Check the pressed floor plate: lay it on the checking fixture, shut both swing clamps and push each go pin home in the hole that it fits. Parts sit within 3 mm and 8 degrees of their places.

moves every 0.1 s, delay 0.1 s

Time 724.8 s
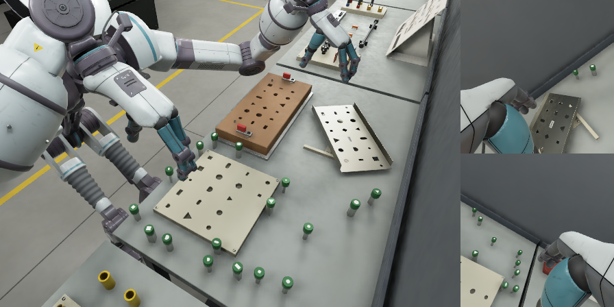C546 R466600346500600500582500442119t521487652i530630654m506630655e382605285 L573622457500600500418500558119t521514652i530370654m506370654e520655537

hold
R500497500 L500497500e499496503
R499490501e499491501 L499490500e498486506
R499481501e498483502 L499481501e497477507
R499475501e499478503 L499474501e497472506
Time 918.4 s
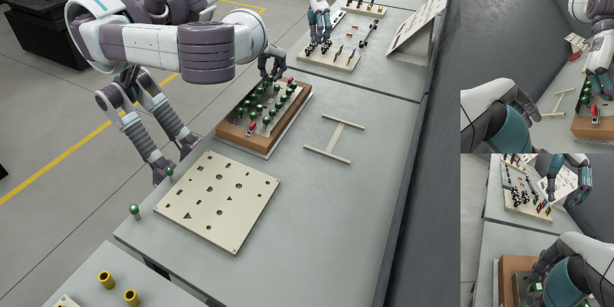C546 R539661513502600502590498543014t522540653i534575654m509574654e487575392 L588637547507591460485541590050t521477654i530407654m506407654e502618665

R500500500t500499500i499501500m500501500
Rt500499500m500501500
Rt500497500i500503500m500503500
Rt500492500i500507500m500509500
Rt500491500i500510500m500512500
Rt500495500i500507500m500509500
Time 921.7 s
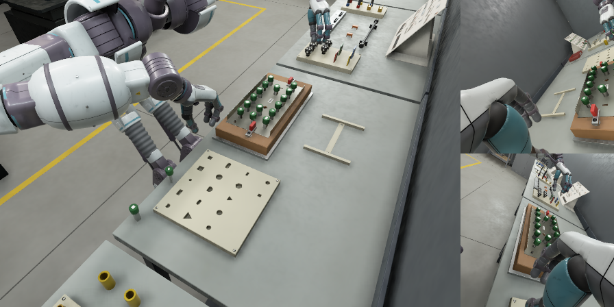C546 R476648420502600501571498570035t522531653i534585654m509586654e354590357 L588637547507591460485541590050t521477654i530407654m506407654e502618665

R468506449499495502500
R468506450499495502500
R467506449499495501500
R466506448499495502500
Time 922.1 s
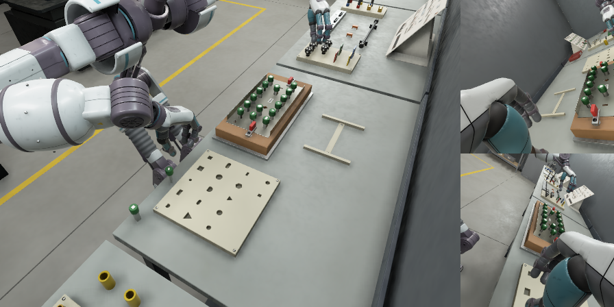C546 R462649398501600501565498576035t522531653i534585654m509586654e335601366 L589637547507591460485541590050t521477654i530407654m506407654e502618665

R466506450499495502500e480514515
R467507452499495502500
R468509454499496502500
R469512457499496502500
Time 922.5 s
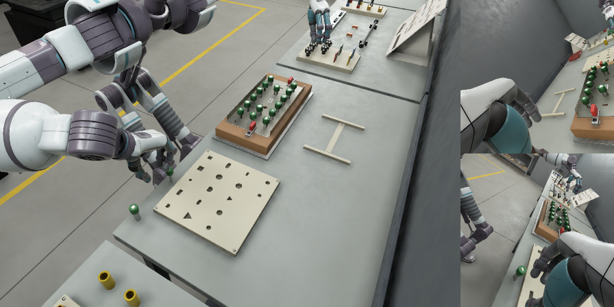C546 R447652376501600501560498580035t522531653i534585654m509586654e325607373 L588637547507591460485541590050t521477654i530407654m506407654e502618665

R474515465499496502500
R481517474499497502500e497504503
R489515484e498506502
R495512492e499503501
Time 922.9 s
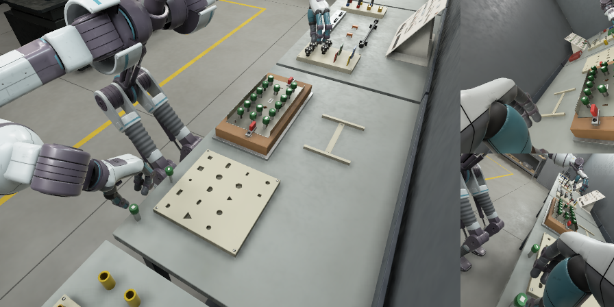C546 R436658361501600501555499583035t522531653i534585654m509586654e322609376 L588637547507591460485541590050t521477654i530407654m506407654e502618665

R498507498
hold
hold
hold
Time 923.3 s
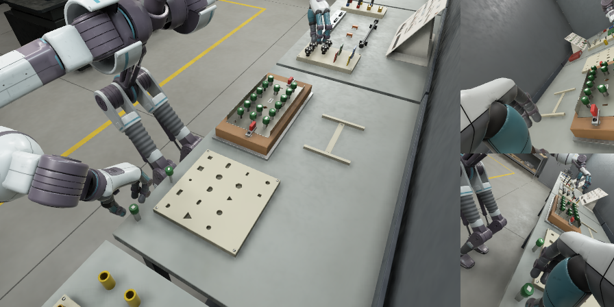C546 R434661359500600500555500583035t522531653i534585654m509586654e321610377 L588637547507591460485541590050t521477654i530407654m506407654e502618665

R500504501
R500508503i500499500m500498500
R499511504t500503500i500496500m500495500
R499512503
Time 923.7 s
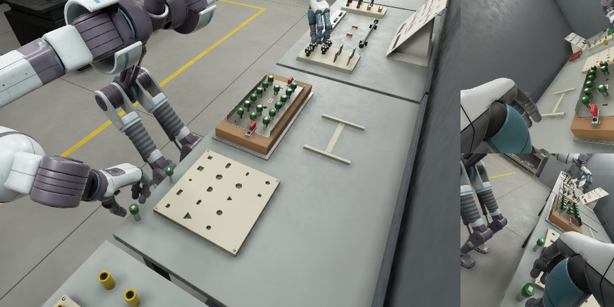C546 R434663360499600500555500583034t522531653i534585654m509585654e321610377 L588637547507591460485541590050t521477654i530407654m506407654e502618665

R499512502t500503500i500496500m500495500
R500511501t499503500i500496500m500495500
R500508500t499503500i500496500m500495500
R500505499t500503500i500496500m500495500
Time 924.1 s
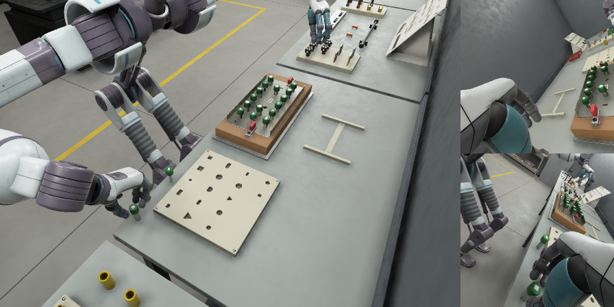C546 R434668361499600500555500583026t522534653i534580654m509579655e321610377 L588637547507591460485541590050t521477654i530407654m506407654e502618665

R500503500t500503500i500495500m500495500
R500503501t500503500i500495500m500495500
Rt500503500i500495500m500495500
Rt500502500i500499500m500499500
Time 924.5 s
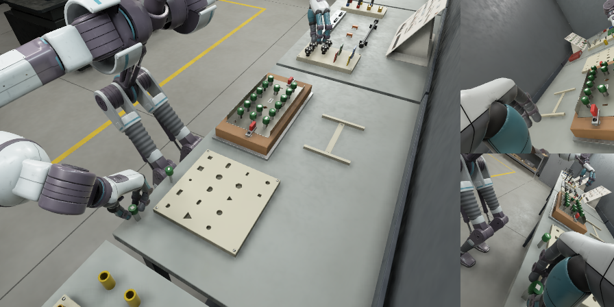C546 R434669361499600500555500583017t521537653i534575655m509573655e321610377 L588637547507591460485541590050t521477654i530407654m506407654e502618665

Rt501509498i499497499m500497498
Rt502516496i498494498m500495497
R500500500t502517495i498492497m500493496
R500495500t502517495i498490497m499491496
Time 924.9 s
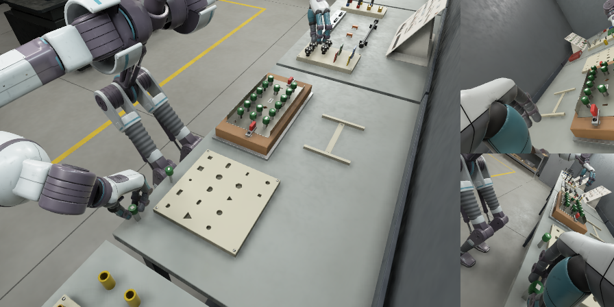C546 R434670361499600500555500583015t522538653i534575655m509572654e321610377 L588637547507591460485541590050t521477654i530407654m506407654e502618665

R500488500
R501477502
R504467507m500492497
R512460516500502500500e505499496
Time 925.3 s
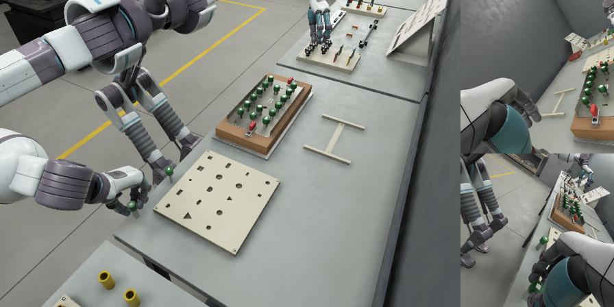C546 R434664361500600500555500583013t522539653i533574655m508571654e321610377 L588637547507591460485541590050t521477654i530407654m506407654e502618665

R521459526500504500500e508498493
R529466535500505500500e511494490
R533477543501506500500
R537485547501507499500
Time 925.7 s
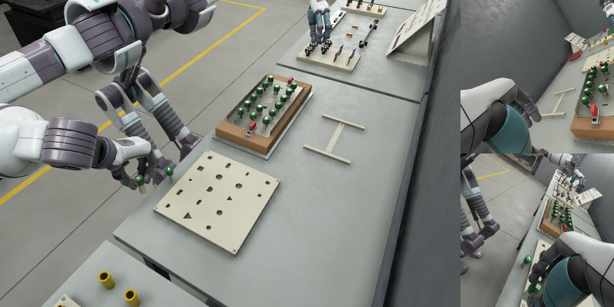C546 R443648372500600499559501581014t522539653i533574655m509571654e324608374 L588637547507591460485541590050t521477654i530407654m506407654e502618665

R540491548501508499500
R543494546501508499500
R545496545501507499500
R544498546501507498500
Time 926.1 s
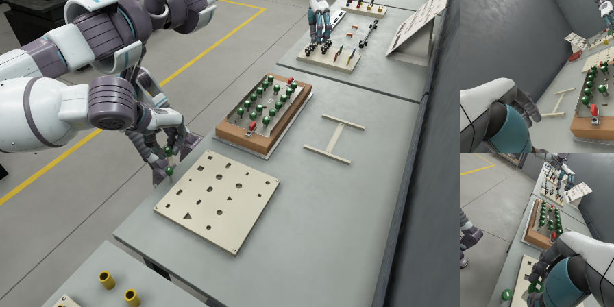C546 R460643392499600500568501573014t522539653i533574655m509571654e334600367 L588637547507591460485541590050t521477654i530407654m506407654e502618665

R543500548501508498500t500517495e542475481
R542500551501508498500
R543498553501508498500
R543499553501508498500e564468485
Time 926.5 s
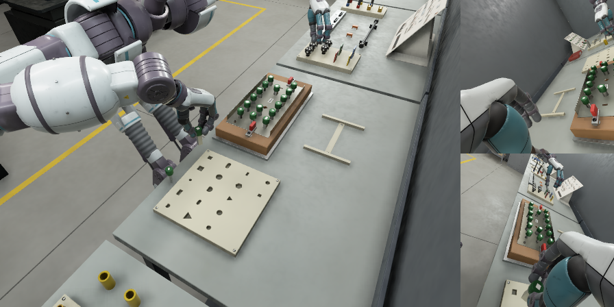C546 R479642413499600500576501565013t521539653i533574655m509571654e355589357 L588637547507591460485541590050t521477654i530407654m506407654e502618665

R543501551501508498500e568466489
R542501550500507498500e573466494
R541501550500507498500e577469500
R540499551501508498500e578469507
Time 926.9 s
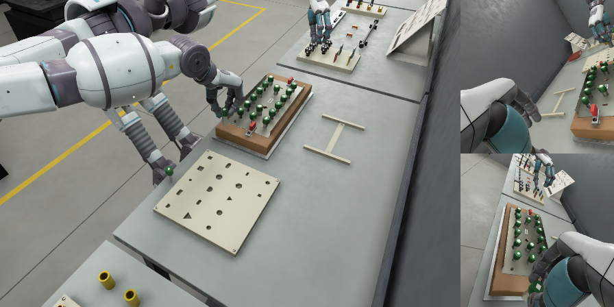C546 R497642435500600500583500556013t521539653i533574655m509571654e385573352 L589637547507591460485541590050t521477654i530407654m506407654e502617665

R540498552501508498500e579471513
R542499552501508498500e581477518
R542503551501507498500e580487522
R538510546500506498500e574497523
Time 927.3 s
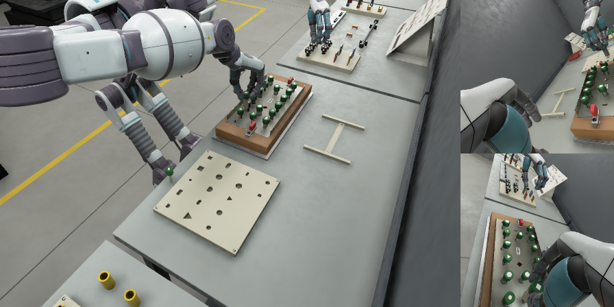C546 R515641457500600501589499545013t521539653i533574655m509571654e421561357 L588637547507591460485541590050t521477654i530407654m506407654e502617665

R532517538500506498500e564505523
R522521526e545511515
R514522514501502499500e528516507
R507518505e515515502
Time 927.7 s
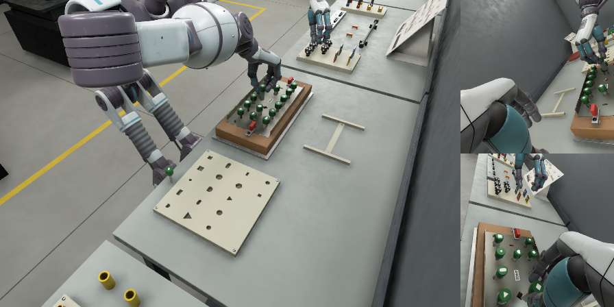C546 R528648473501600500592499538013t521539653i533574655m509571654e448561366 L589637547507591460485541590050t521477654i530407654m506407654e502618665

R503513501e507511500
R501508499
R500506499500500499500
hold
